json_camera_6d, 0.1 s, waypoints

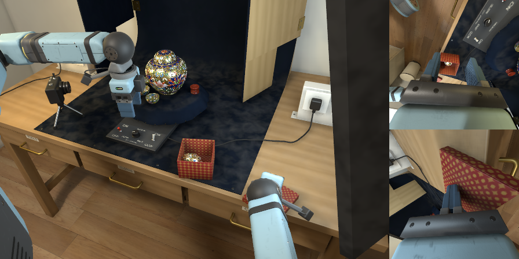R 218 172 825, 35 13 93, -28 96 -3, 0. L -180 -66 828, 4 78 62, 13 -62 77, 54. Camera 691, -4 -78 -63
{"right": {"position": [0.218, 0.172, 0.825], "rotation": [0.892, 0.252, -0.376, -0.282, 0.959, -0.027], "gripper": 0.000}, "left": {"position": [-0.180, -0.066, 0.828], "rotation": [-0.991, -0.049, 0.122, 0.125, -0.624, 0.771], "gripper": 0.054}}

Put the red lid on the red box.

{"right": {"position": [0.209, 0.170, 0.810], "rotation": [0.874, 0.263, -0.408, -0.262, 0.963, 0.060], "gripper": 0.007}, "left": {"position": [-0.180, -0.065, 0.828], "rotation": [-0.991, -0.062, 0.116, 0.129, -0.628, 0.768], "gripper": 0.054}}
